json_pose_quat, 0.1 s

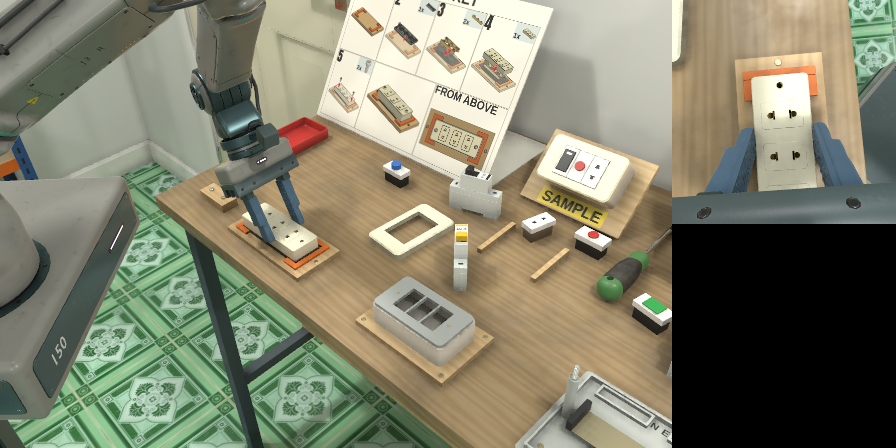R 375 239 40, 30 -29 -91, -71 -71 -1, 46. Camera 551 -530 636, -10 79 -61, 99 5 -9
{"arm": {"position": [0.375, 0.239, 0.040], "rotation": [0.080, 0.902, -0.373, 0.202], "gripper": 0.046}}

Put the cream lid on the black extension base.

{"arm": {"gripper": 0.060}}
